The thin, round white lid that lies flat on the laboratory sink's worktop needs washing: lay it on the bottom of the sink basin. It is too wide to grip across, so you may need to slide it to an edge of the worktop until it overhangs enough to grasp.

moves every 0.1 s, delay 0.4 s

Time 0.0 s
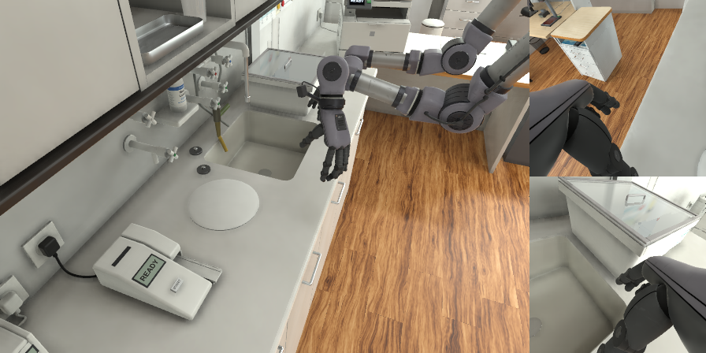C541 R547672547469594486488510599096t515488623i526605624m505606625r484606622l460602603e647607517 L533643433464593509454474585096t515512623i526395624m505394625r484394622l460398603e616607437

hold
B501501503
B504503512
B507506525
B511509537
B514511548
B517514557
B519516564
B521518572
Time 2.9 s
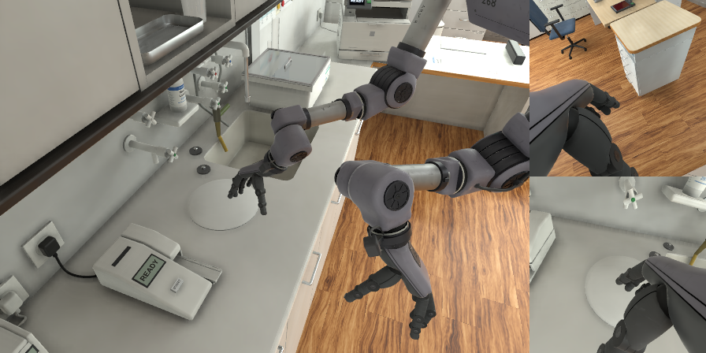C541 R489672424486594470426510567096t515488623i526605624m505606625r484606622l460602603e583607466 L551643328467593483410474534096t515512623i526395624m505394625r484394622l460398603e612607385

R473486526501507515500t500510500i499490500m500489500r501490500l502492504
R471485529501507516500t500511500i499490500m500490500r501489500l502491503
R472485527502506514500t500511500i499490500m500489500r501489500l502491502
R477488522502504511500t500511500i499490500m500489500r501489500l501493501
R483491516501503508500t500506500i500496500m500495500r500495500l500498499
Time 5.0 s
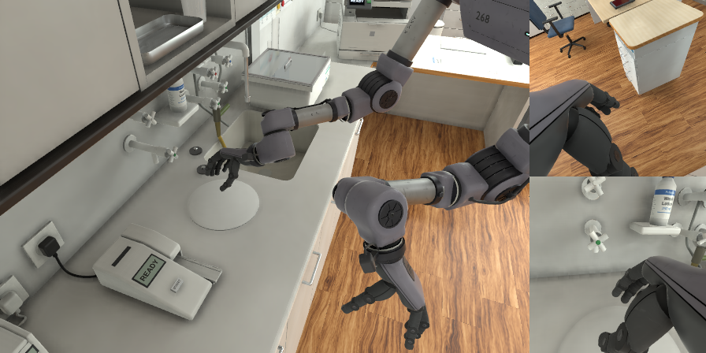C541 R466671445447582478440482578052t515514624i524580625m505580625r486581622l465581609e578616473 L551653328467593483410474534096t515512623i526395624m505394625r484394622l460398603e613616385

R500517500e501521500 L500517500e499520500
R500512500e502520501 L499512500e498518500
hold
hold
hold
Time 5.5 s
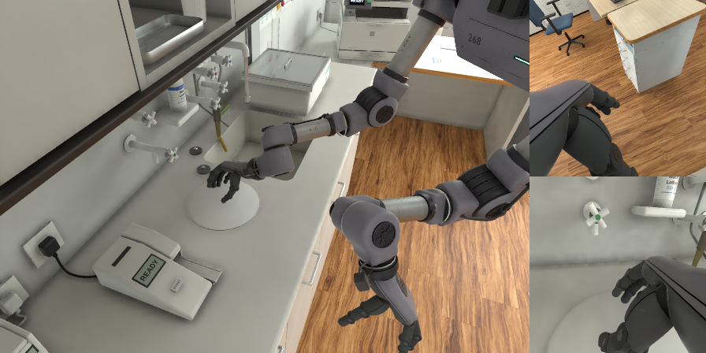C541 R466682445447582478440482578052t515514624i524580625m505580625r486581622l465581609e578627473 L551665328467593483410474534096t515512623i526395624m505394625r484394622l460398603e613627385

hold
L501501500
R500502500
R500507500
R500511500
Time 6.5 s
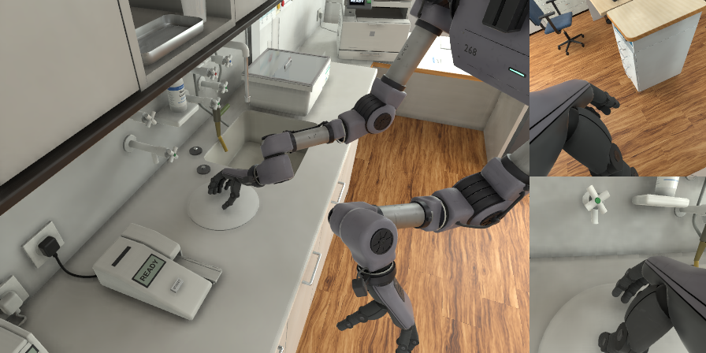C541 R466688445447582478439482578052t515514624i524580625m505580625r486581622l465581609e577632473 L551668328467593483410474534096t515512623i526395624m505394625r484394622l460398603e612632385

R519507530500506498500t499499501
R521507532500507498500
R521507533500506498500
R522507534500506498500
R522507534500507498500t497499500
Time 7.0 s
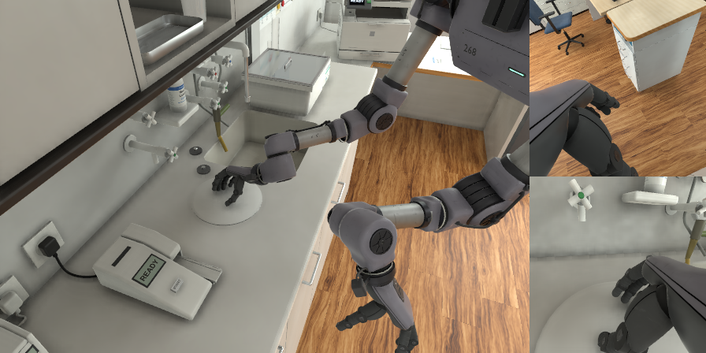C541 R469689452446582480443482580052t516514624i524580625m505580625r486580621l465581609e580633476 L551668328467593483410474534096t515512623i526395624m505394625r484394622l460398603e612632385

R520506531500506498500
R518506526500505498500t496498499r500501501
R513506520500504499500
R510506513500503499500
R506506507
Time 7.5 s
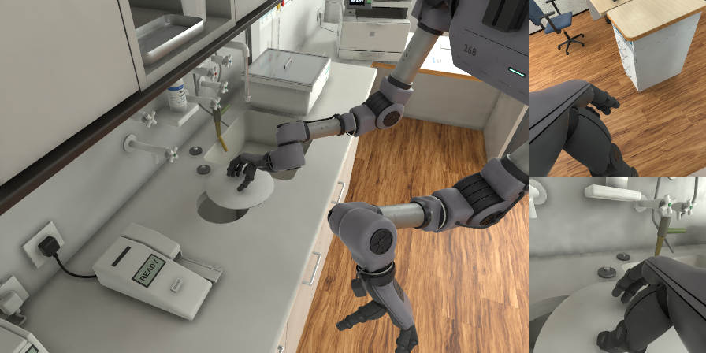C541 R479689470446583487453483587052t517514625i524580625m505580625r486580621l465581609e591637489 L551668328467593483410474534096t515512623i526395624m505394625r484394622l460398603e612632385

Rt497499500
hold
hold
R504500502499500503500t498502500i500498500m500498500r500498500l501496500
R506494503497500508500t499505500i500495500m500495500r500495500l501494500
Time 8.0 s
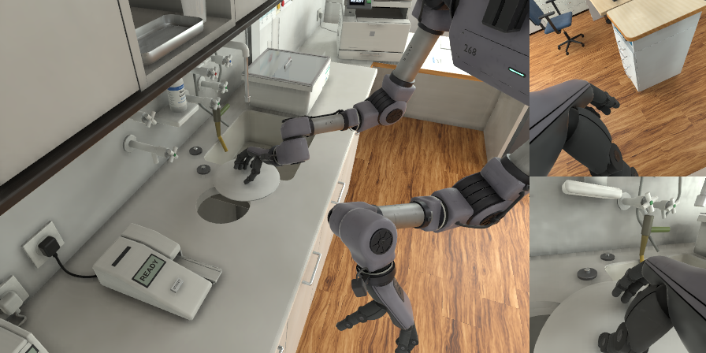C541 R482689476446583489456483588052t515513624i524580625m505580625r486580622l465581609e593637493 L551668328467593483410474534096t515512623i526395624m505394625r484394622l460398603e612632385

R506487504492501515500l501494500
R504483504486501521500t501504500i500495500m500495500r500495500
R506483507483499523500t501504500i500498500m500499500
R509484511482497523500t502515498i499492499m500496499
R513487516482494521500t500501500i500499500m500499500
R516492522480491520500t500504500i500497500m500497500
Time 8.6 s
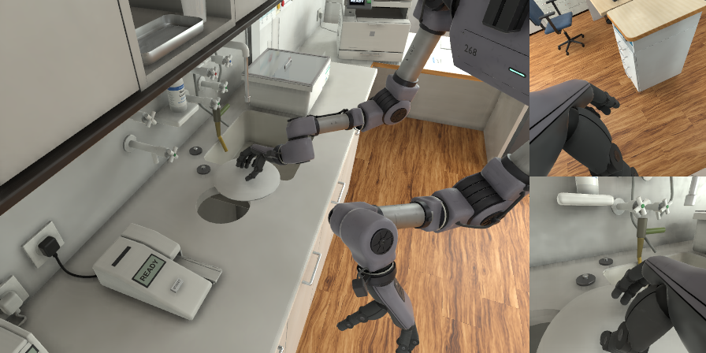C541 R483686477436576485459483590045t514517624i523576625m505576625r487576622l466575609e598638496 L551668328467593483410474534096t515512623i526395624m505394625r484394622l460398603e612632385

R519498527478487515500t499494501i500503500m500501500
R519502529478484509500i500502500
R519503530478482502500m500501500
R518502527479481497500t500498500
R515501524482483492500
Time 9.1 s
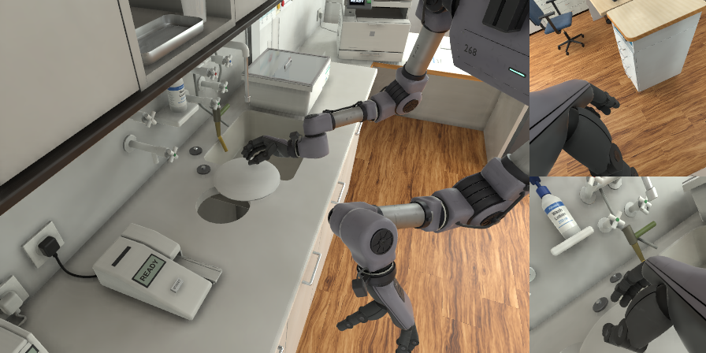C541 R488677483416536459456498590033t515524624i523571625m505573625r487574622l466574609e610636511 L551668328467593483410474534096t515512623i526395624m505394625r484394622l460398603e612632385

R514502521485485489500
R510501518488488490500
R507502511492493492500
R504502506496497494500
R503501505497498495500e492488513
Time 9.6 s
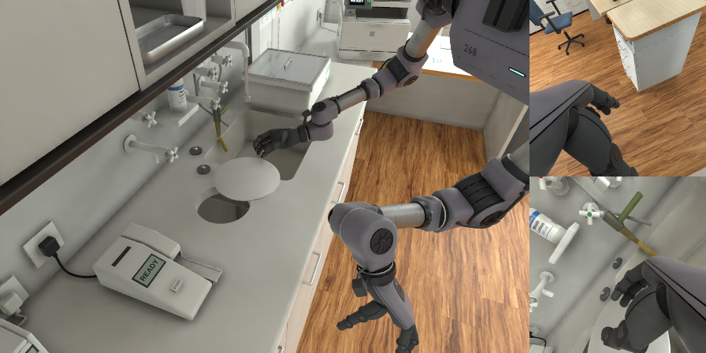C541 R498677496434512426431529566038t515520624i523573625m505573625r487574622l466574609e614624535 L551668328467593483410474534096t515512623i526395624m505394625r484394622l460398603e612632385

R503501505498498495500e491488514
R503501505497497496500e496493507
R503502504497496496500e505501497
R503501504497497495500e509503494
R503500504498498495500e503499501
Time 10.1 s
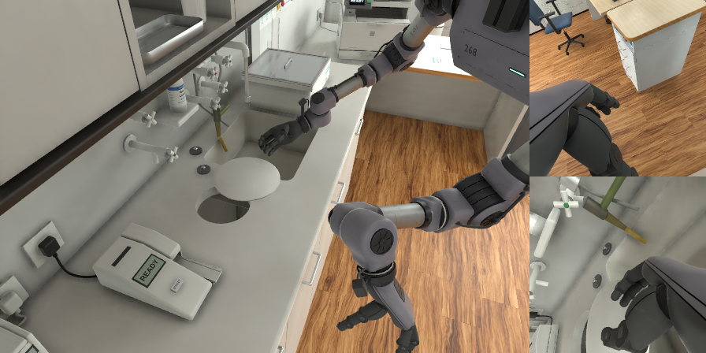C541 R502678501446510416429547552038t515520624i523573625m505573625r487574622l466574609e611616545 L551668328467593483410474534096t515512623i526395624m505394625r484394622l460398603e612632385

R502501505497498495500e496492507
R505504509494498489500e495490509
R509510512490499480500
R509516511487501476500
R506519508485505475500
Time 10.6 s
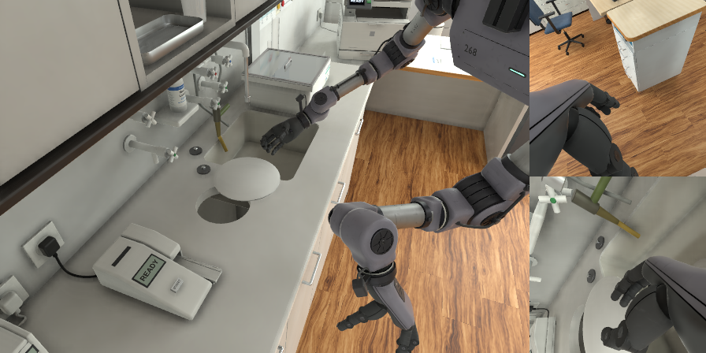C541 R504678504452511413431556545038t515520624i523573625m505573625r487574622l466574609e612615546 L551668328467593483410474534096t515512623i526395624m505394625r484394622l460398603e612632385

R503520503485508475500
R502521500486510476500
R499519497487511477500
R496517493487511477500
R492512488488509481500
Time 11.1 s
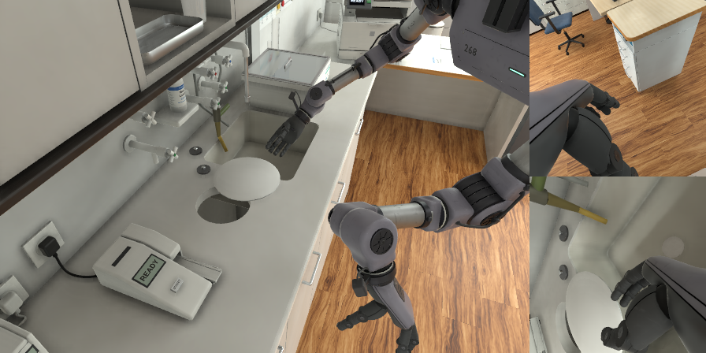C541 R508684509454510412455583533038t515520624i523573625m505573625r487574622l466574609e609611549 L551668328467593483410474534096t515512623i526395624m505394625r484394622l460398603e612632385

R488507483490507487500
R484505480492504494500
R482505478493501501500
R485504480494500504500
R488504484496500504500
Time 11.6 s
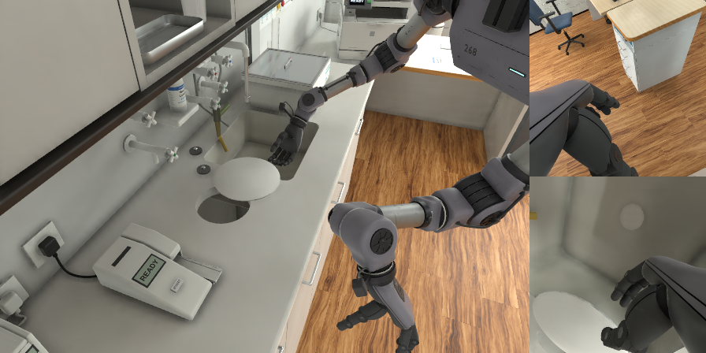C541 R506694505442510419502599512038t515520624i523573625m505573625r487574622l466574609e603620540 L551668328467593483410474534096t515512623i526395624m505394625r484394622l460398603e612632385

R493503491498500502500
hold
hold
hold
hold
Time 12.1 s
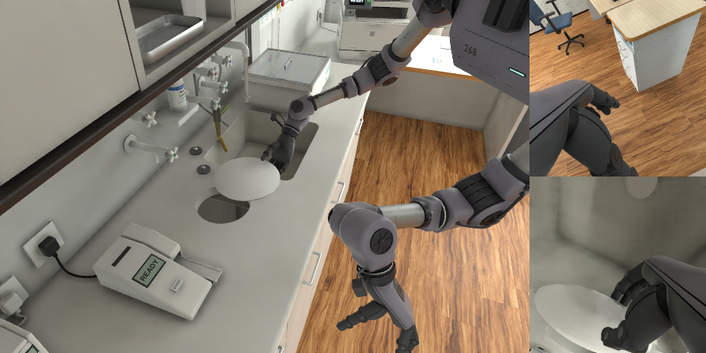C541 R498696496440501420501600501038t515520624i523573625m505573625r487574622l466574609e598625532 L551668328467593483410474534096t515512623i526395624m505394625r484394622l460398603e612632385

R498499500t500502500i500499500m500498500r500497500l501497500
R497499499t500505500i500496500m500496500r500495500l501494500
R497499499m500496500r500495500
R499499499t500504500i500496500m500496500r500495500l501495500
Rt500503500i500496500m500496500r500495500l501495500
Rt500503500i500496500m500496500r500495500
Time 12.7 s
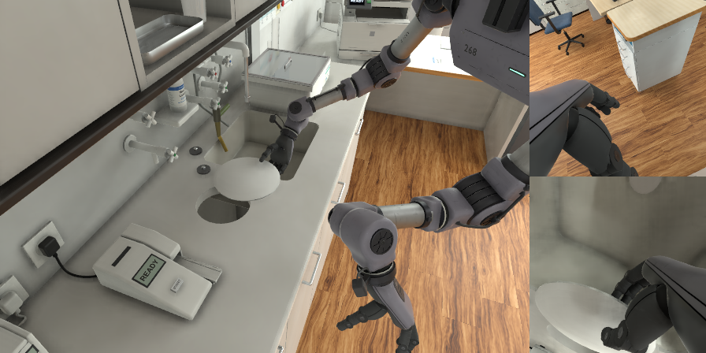C541 R497696495440500420500600500038t515520624i523573625m505573625r487573622l466573609e597625531 L551668328467593483410474534096t515512623i526395624m505394625r484394622l460398603e612632385

Rt500504500i500496500m500496500r500495500l501496500
Rt500504500i500496500m500496500r500495500l501496500
Rt500504500i500496500m500496500r500495500l501496500
Rt500504500i500496500m500495500r500495500l501496500
Rt500504500i500496500m500495500r500494500l501496500
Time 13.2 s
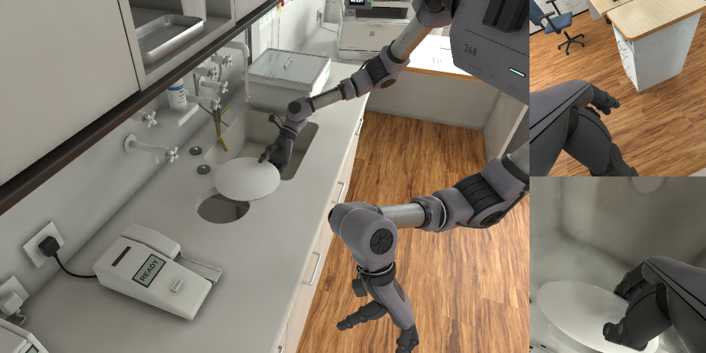C541 R497696495440500420500600500025t515526624i522567625m505566625r488565622l468565609e596625531 L551668328467593483410474534096t515512623i526395624m505394625r484394622l460398603e612632385

Rt500504500i500496500m500495500r500494500l501496500
Rt500504500i500496500m500495500r501494500l501496500
Rt500504500i500496500m500495500r500499499l501496500
Rt500499500i500496500m500495500r500500499l501496500
Ri500496500m500499500
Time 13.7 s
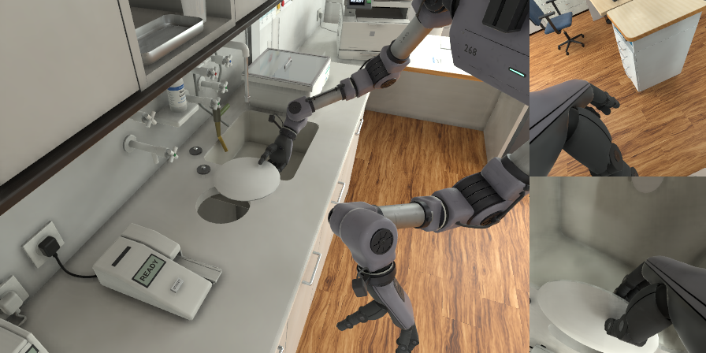C541 R497696495440500420500600500013t515532624i522561625m505559625r488557622l469559609e597625531 L551668328467593483410474534096t515512623i526395624m505394625r484394622l460398603e612632385

R500498501i500495500m500500499l500501500
R501491504501501501500t500504499i500499500m500499499l500499500
R503483509503502502500t502515496i500495498m500495499r500498499
R508478520504503501500t503526491i499490495m500492497r500497499
R512477531505505500500t504531486i499484492m500490495r500496499l500498499
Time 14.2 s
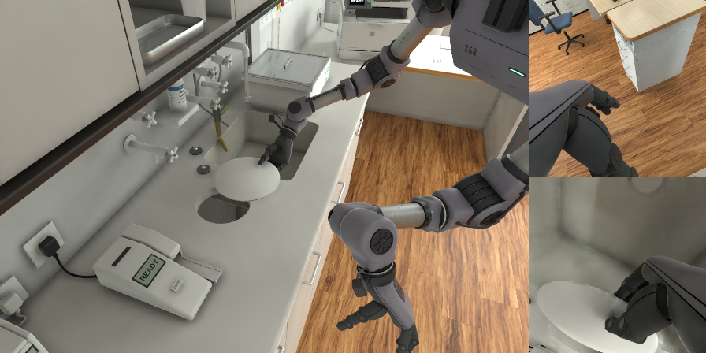C541 R497696495440500420500600500007t515533625i521555625m505554626r489555622l471553609e597625531 L551668328467593483410474534096t515512623i526395624m505394625r484394622l460398603e612632385

R515482540505506498500r500497499
R518488546504506496500i499483492m500489495r500497499
R519491550504507495500l500501500
R518494549505508495500
R516508541507508493500
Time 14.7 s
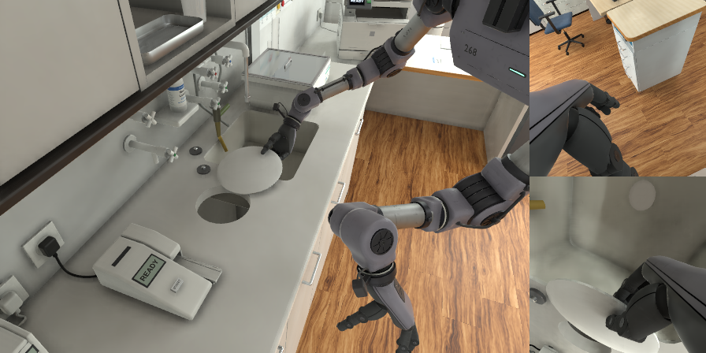C541 R500687503436505423499600507003t515536624i521554625m505554626r489553621l471552609e603618542 L551668328467593483410474534096t515512623i526395624m505394625r484394622l460398603e612632385

R512523530509508492500
R505536513509508492500
R500542501508507492500
R498545496508507492500
R498543496508506492500
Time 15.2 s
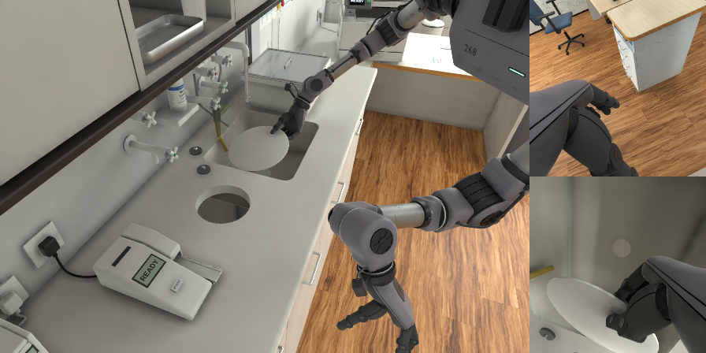C541 R508685529428519434511598517002t515537624i521554625m505553626r489553621l471552609e606600558 L551668329467593483410474534096t515512623i526395624m505394625r484394622l460398603e612632385

R499536497506504494500
R500529498504502496500
R501527500503501496500
R502524500502500497500t503528487m500488494
R502521500501500498500
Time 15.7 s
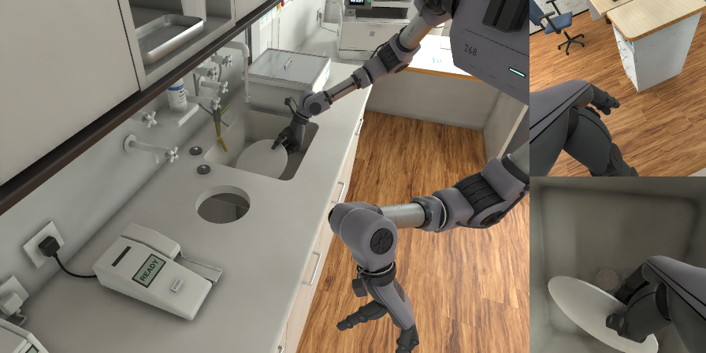C541 R510707532425540447528591529002t515537624i521554625m505553626r489552621l471552609e607619541 L551668328467593483410474534096t515512623i526395624m505394625r484394622l460398603e612632385

R502517500501500498500t502527488i498481491r500496499
R501510500501500498500
hold
hold
Rm500487493r500495498
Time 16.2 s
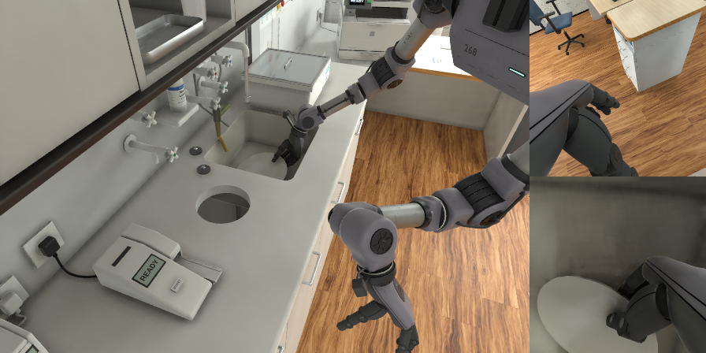C541 R510721532427546450533588533002t515538623i521555626m505554626r489553622l471553609e601627530 L551668328467593483410474534096t515512623i526395624m505394625r484394622l460398603e612632385

Rt501520492i499485493m500490494r500496498
R500501500502500497500t500507498i500495498m500497498r500499499l500499500
R500501500503501495500t500499500i500501500m500501500r500501500l500501500
R499501500504501493500
R499501500505501491500t500499500r500501500l500501500
R498501500506501490500t500499500i500500499m500501500r500501500l500501500
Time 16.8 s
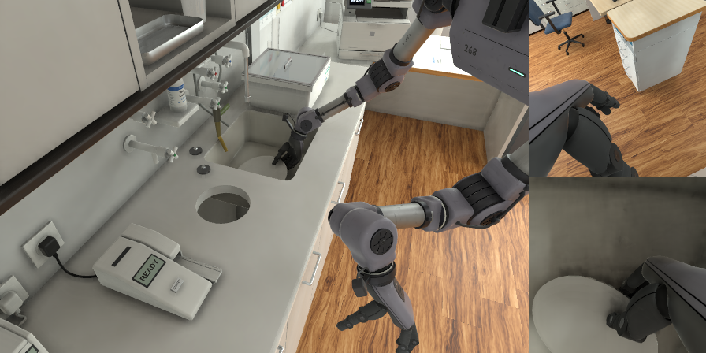C541 R510724532427548451534588534002t515538623i521556626m505554626r489553622l471553609e599627528 L551668328467593483410474534096t515512623i526395624m505394625r484394622l460398603e612632385

R499502499506500490500t500498500i500502500m500503500r500503500l500502500
R499502499506500489500t500494500i501506499m500508499r499508500l498508500
R499502499507501489500t500490500i501509499m500511499r499507499l497512499
R498502499507501489500t500486500i501512499m500511499r499510499l498511499
R499503499506501489500t500488500i501511500m500511500r499509500l497514499
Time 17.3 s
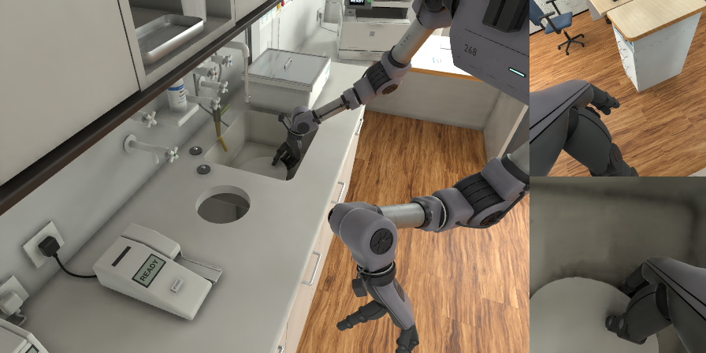C541 R511725533434561456546579540007t515535624i521558626m505556627r489555622l470556609e597629525 L551668328467593483410474534096t515512623i526395624m505394625r484394622l460398603e612632385

R499502499506500489500t500490500i501509500m500511500r499510500l497516499
R499502500506500490500t500491501i501509501m500511500r499511500
R499502500506501490500t500490500i501511500m500511499r499512500l498509500
R501502501506501491500t500490500i501513500m500510500r499513500l499504501
R505500505505500493500t500494500i501507500
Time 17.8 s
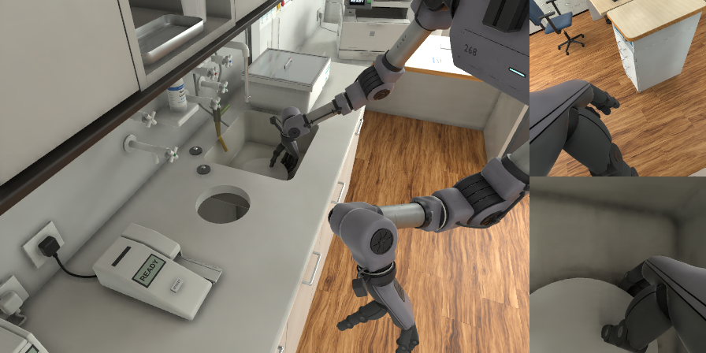C541 R511727533447577465561563548035t515521624i523572625m505569625r487567621l467571609e588630518 L551668328467593483410474534096t515512623i526395624m505394625r484394622l460398603e612632385

R510500509503500495500t500498500i500501500r499508500l500501501
R510500509502500497500r500503500
R508499507502500498500i500498500r500501500
R504499504r500498500
R502500502
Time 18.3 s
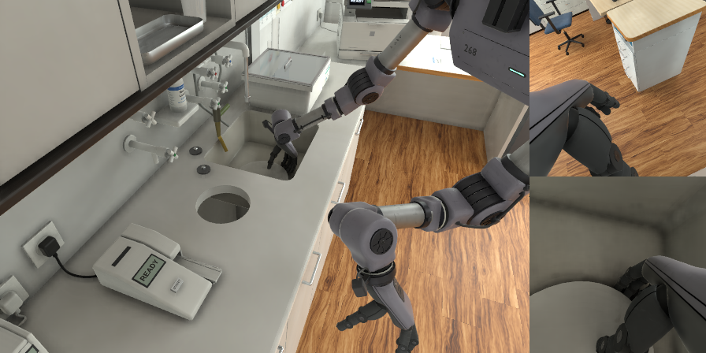C541 R512728534461588474570547554065t515507624i524589625m505586626r486585622l464586609e579629511 L551668328467593483410474534096t515512623i526395624m505394625r484394622l460398603e612632385

Rr500499500
hold
R500499500t500498500i500501500m500501500r500502500l500501500
R500493500500498501500t500495500i500505500m500505500r500505500l499503499
R501484501501496502500t500492500i501508500m500508500r499508500l499507498
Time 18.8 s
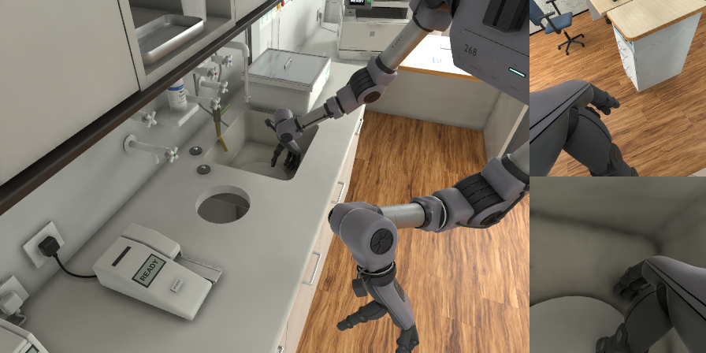C541 R516728537464590476572543555064t515507624i524587625m505587626r486587622l464587610e581629513 L551668328467593483410474534096t515512623i526395624m505394625r484394622l460398603e612632385

R502474501503493504500t500490500i501510500m500510500r499510500l498507497
R502466499504490506500t500489500i501510500m500511500r499511500l498509496
R500458492505486508500t500489499i501509500m500511500r499511500l498509496
R498451486506483511500t500492499i501507499m500509500r499508500l498509496
R497449482507482512500
R496450480507481512500l499504498
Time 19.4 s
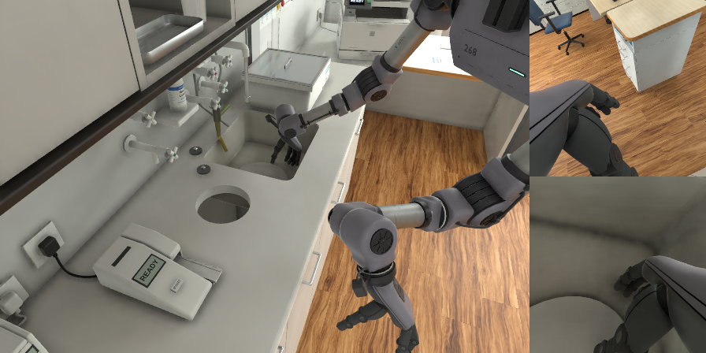C541 R516721537462590476567544560080t515500624i525595626m505594626r485595622l463591608e589630518 L551668328467593483410474534096t515512623i526395624m505394625r484394622l460398603e612632385

R494451480507481512500
R495453481506482511500
R496460484505485509500
R496468487505487508500
R497478491503491506500
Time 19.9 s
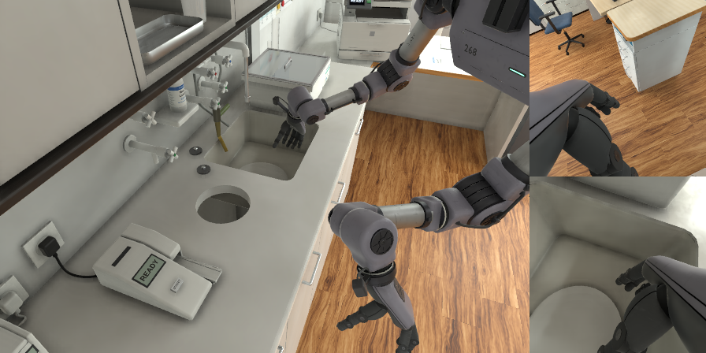C541 R515696530454585474537545581096t515488623i526605625m505607626r484606622l460601604e608627530 L551668328467593483410474534096t515512623i526395624m505394625r484394622l460398603e612632385

R498485494502494504500
R499493497
hold
hold
R500500500
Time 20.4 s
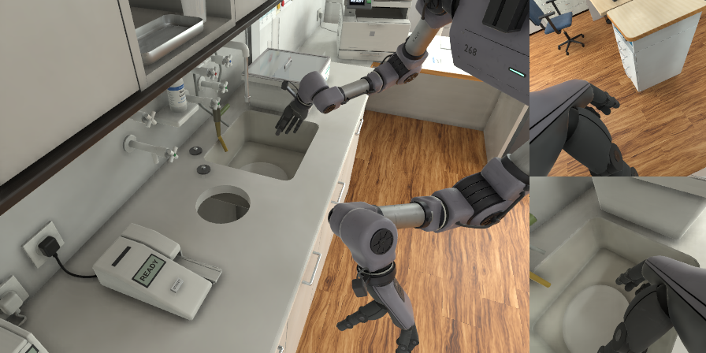C541 R513676522448580469508540591096t515488623i526605625m505607626r484606622l460602603e615623536 L551668328467593483410474534096t515512623i526395624m505394625r484394622l460398603e612632385

hold
hold
hold
hold
hold
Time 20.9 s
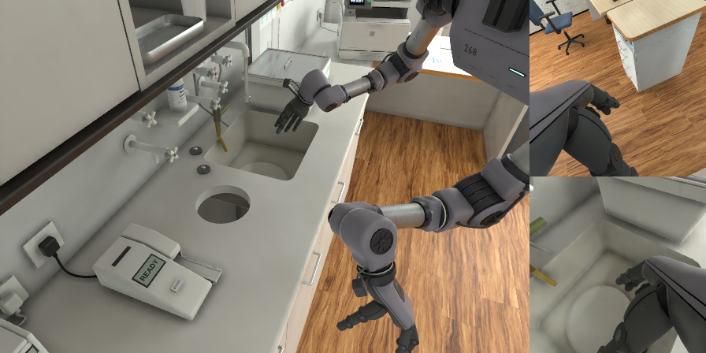C541 R512674521447579469505540592096t515488623i526605625m505607626r484606622l460602603e615623536 L551668328467593483410474534096t515512623i526395624m505394625r484394622l460398603e612632385

hold
hold
hold
hold
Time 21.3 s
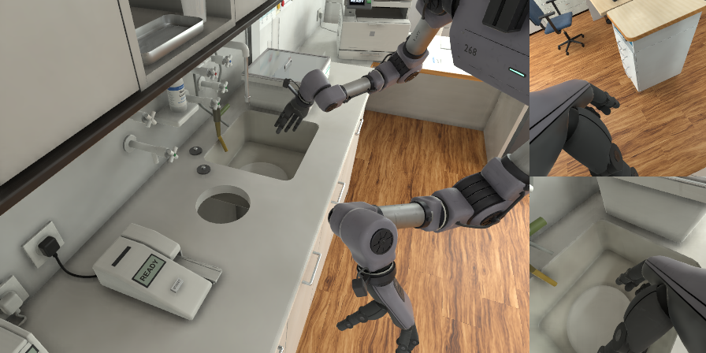C541 R512674521447579469505540592096t515488623i526605625m505607626r484606622l460602603e615623536 L551668328467593483410474534096t515512623i526395624m505394625r484394622l460398603e612632385

hold
hold
hold
hold
hold
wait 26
done
